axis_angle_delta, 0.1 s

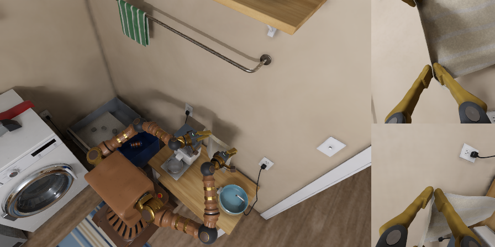R 515 -396 981, 95 -18 -25, -26 0 -97, 2. L 517 -224 978, 88 -47 -4, -4 0 -100, 2. Camera -89 -499 1998, 46 34 -82, 65 -76 5

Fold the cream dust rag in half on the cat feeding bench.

right position: 4.7 0.0 -3.2; rotation: 0.01 1.00 0.00 3.0; gripper: 0.0
left position: 4.7 0.0 -3.2; rotation: -0.04 -0.39 -0.92 2.7; gripper: 0.0
